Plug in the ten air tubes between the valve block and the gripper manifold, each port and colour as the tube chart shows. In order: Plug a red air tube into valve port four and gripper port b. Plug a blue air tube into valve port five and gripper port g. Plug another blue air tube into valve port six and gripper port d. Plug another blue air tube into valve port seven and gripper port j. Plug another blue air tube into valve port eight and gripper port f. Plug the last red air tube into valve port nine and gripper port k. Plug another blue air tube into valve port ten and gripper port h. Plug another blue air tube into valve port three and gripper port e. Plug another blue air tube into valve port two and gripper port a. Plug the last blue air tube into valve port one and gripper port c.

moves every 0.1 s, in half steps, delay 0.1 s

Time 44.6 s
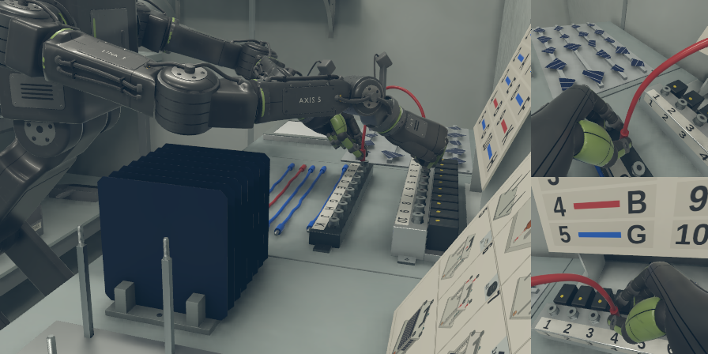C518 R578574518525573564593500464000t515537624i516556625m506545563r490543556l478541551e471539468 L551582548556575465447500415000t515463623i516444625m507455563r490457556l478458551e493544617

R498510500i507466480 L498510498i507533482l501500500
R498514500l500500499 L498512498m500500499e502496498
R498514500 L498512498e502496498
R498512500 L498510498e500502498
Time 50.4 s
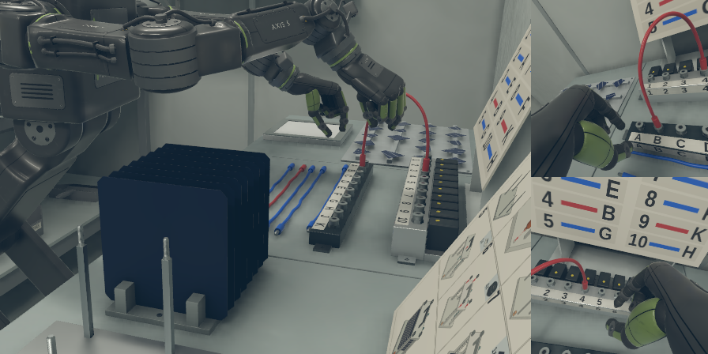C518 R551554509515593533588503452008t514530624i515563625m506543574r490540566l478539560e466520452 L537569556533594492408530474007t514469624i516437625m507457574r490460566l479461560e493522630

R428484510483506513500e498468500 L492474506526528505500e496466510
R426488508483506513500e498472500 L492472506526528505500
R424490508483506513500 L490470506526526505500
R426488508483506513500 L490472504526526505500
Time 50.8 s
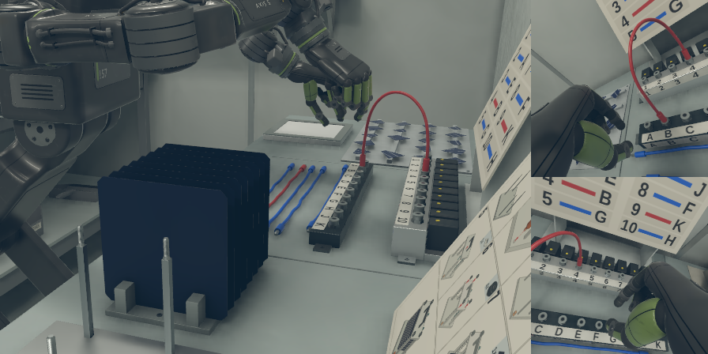C518 R535551511509598520585503447008t514530624i515563625m506543574r490540566l478539560e466514451 L536564558530595505405530500007t514469624i516437625m507457574r490460566l479461560e492515633

R426488508483504513500 L492474506526526503500
R426490508483504513500 L492476506526526503500
R426490510483506513500e503460514 L490474506526528505500
R426490510483506511500e499436520 L490472506528526505500
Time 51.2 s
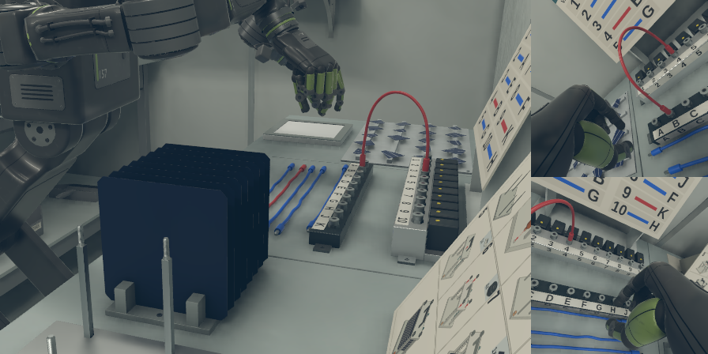C518 R519549511502600507582503443008t514530624i515563625m506543574r490540566l478539560e466508453 L534559560530594518406525524007t514469624i516437625m507457574r490460566l479461560e490509635

R426490508483506511500e495428522 L490474506528526505500
R426490506483506513500e493430526 L490476504526526505500
R424490508483506513500e492430532 L490474506526526503500
R426490508483506513500e490430537 L490474506526528503500
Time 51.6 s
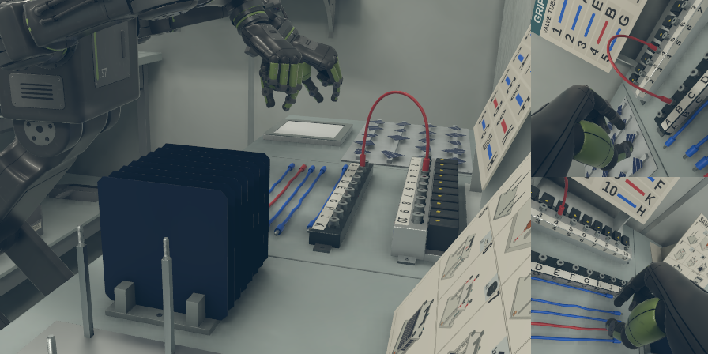C518 R503547512494600494579501439008t514530624i515563625m506543574r490540566l478539560e464492458 L533553562532589531413515547007t514469624i516437625m507457574r490460566l479461560e489503635

R428490508483506513500e486430541 L490474506526526505500
R432490507485506513500e484434543 L490476506524524505500
R448492505488504509500e486452535 L492482504518518503500
R466494502492504506500e491470524 L494486502512512501500
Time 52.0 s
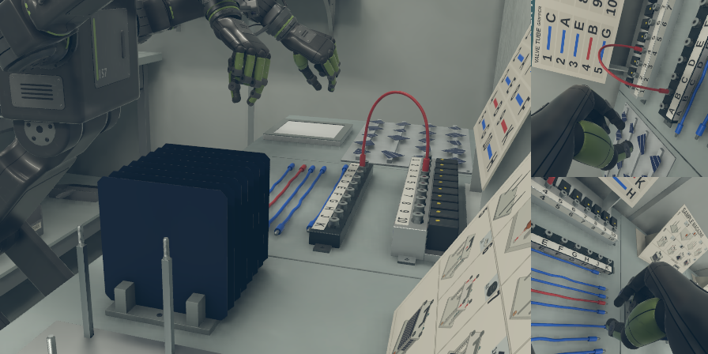C518 R488545513486597482576499435008t514530624i515563625m506543574r490540566l478539560e461479466 L531548564536584541423502564007t514469624i516437625m507457574r490460566l479461560e487499636

R482498501496502504500e497486514
L498498498502502500500
hold
hold
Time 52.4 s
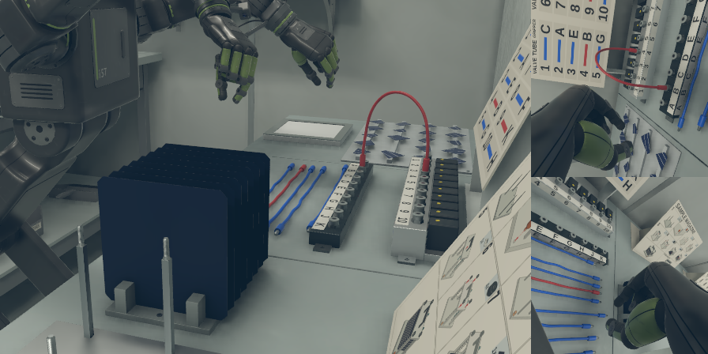C518 R485545513484597480575499434008t514530624i515563625m506543574r490540566l478539560e460477468 L531547564538582543426499567007t514469624i516437625m507457574r490460566l479461560e487498636

hold
hold
B499497503
B496488513
B492475528
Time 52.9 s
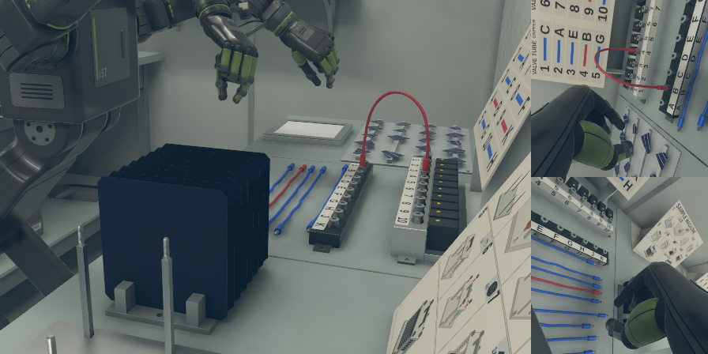C518 R485545514484597480576499435008t514530624i515563625m506543574r490540566l478539560e460477467 L531547565537582543425499567007t514469624i516437625m507457574r490460566l479461560e485498636

B489463542
B486453552
B484446561
B484441566
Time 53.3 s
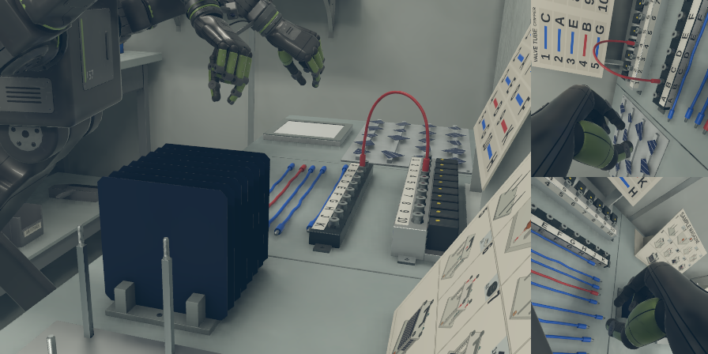C518 R481545509487597478584499446008t514530624i515563625m506543574r490540566l478539560e463477458 L519547565531582548417499556007t514469624i516437625m507457574r490460566l479461560e463498629

B484440567
L502500502 B484443564
B485448559
B487456550
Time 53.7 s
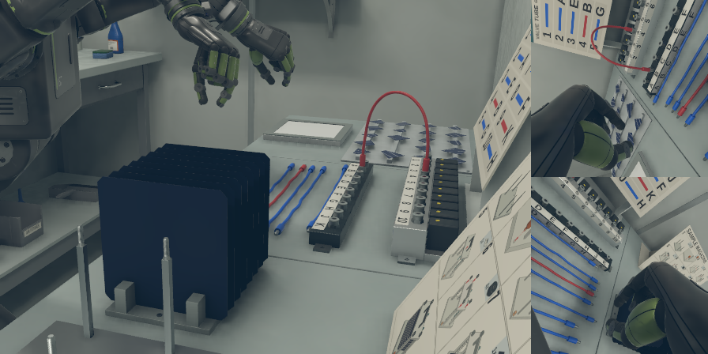C518 R477545501491597476593499463008t514530624i515563625m506543574r490540566l478539560e470477450 L503547565521582553408499538007t514469624i516437625m507457574r490460566l479461560e435498617

B490467538
B494479524
B498491510
R498498506498500500500
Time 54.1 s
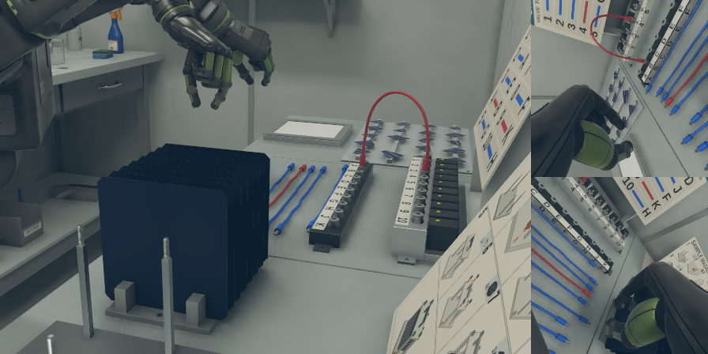C518 R476545497494597475596499473008t514530624i515563625m506543574r490540566l478539560e473477446 L495547562516582555404499529007t514469624i516437625m507457574r490460566l479461560e425498610

hold
R498498500
hold
hold
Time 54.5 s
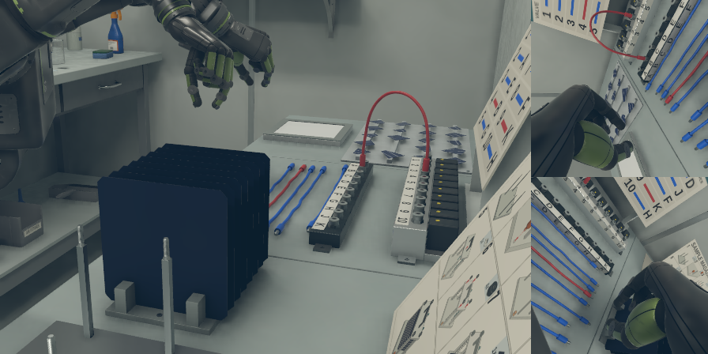C518 R476545498494596475596499473008t514530624i515563625m506543574r490540566l478539560e473477446 L496547564516582555404499529007t514469624i516437625m507457574r490460566l479461560e425498610

hold
hold
hold
hold
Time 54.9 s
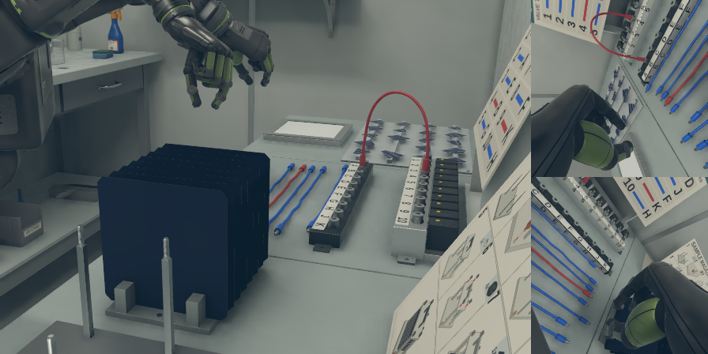C518 R476545498494597475596499473008t514530624i515563625m506543574r490540566l478539560e473477446 L496547564516582555404499529007t514469624i516437625m507457574r490460566l479461560e425498610

R492506496e498496504 L494510502504500498500
R484516495e492490508 L488524509508500498500
R472530491e491488516 L479546519514500495500
R461540490500502500500e497498522 L471566527520500493500
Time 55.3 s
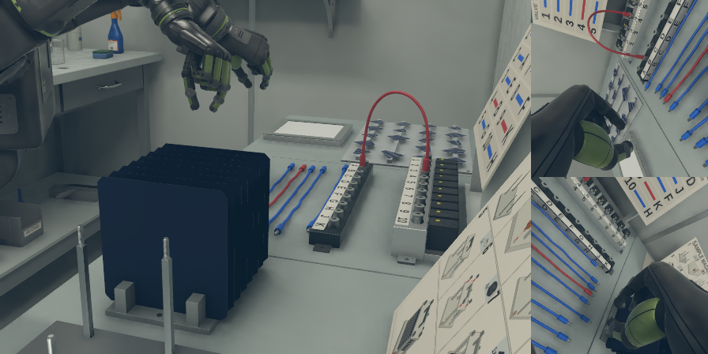C518 R474548497494597475596499473008t514530624i515563625m506543574r490540566l478539560e472475448 L494551565517579558404499529007t514469624i516437625m507457574r490460566l479461560e425501611

R455548490e505510528 L470578532522500493500
R453552490 L470582534524498493500
R455550488 L470578534524498493500
R457546488500502500500 L469572530522500493500
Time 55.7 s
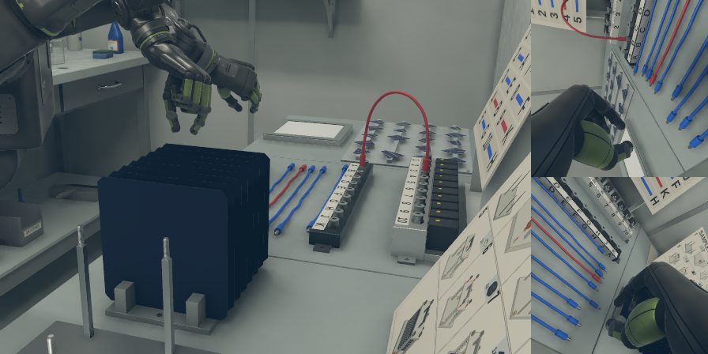C518 R465559495494597475596499472008t514530624i515563625m506543574r490540566l478539560e473478455 L488568573520568571404499528007t514469624i516437625m507457574r490460566l479461560e426510613

R468534492 L477554521518500495500
R478522493 L485534513512500495500e508518496
L492516504
R496502496502500502500
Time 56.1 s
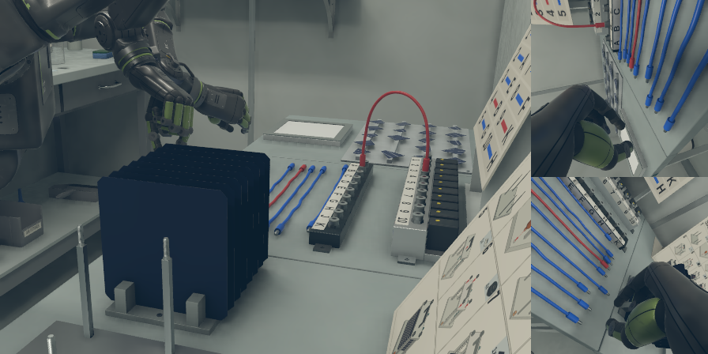C518 R459566494494597475596499471008t514530624i515563625m506543574r490540566l478539560e473481460 L484578578523559578404500528007t514469624i516437625m507457574r490460566l479461560e427515613

hold
L500496498
hold
hold
